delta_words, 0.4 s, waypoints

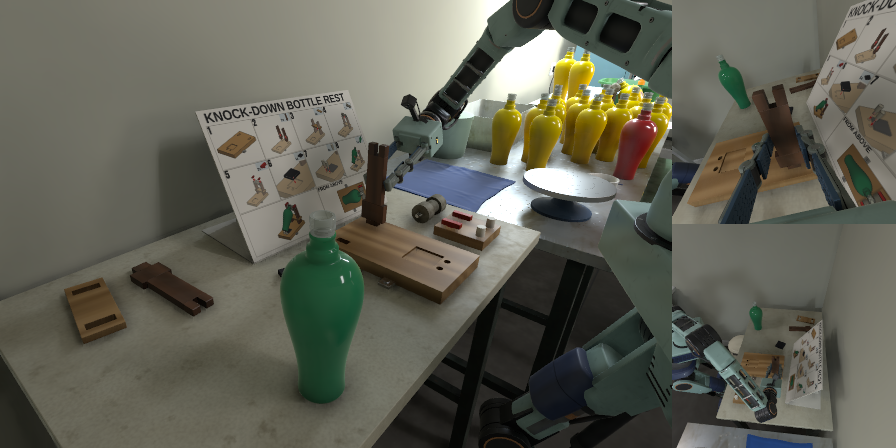R 102 293 807, -59 41 -70, -77 0 64, 39. Base. Camera 420, 1 45 89, 100 -2 0

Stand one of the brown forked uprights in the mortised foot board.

R down 13 tipaway 0 close 10 B500500500
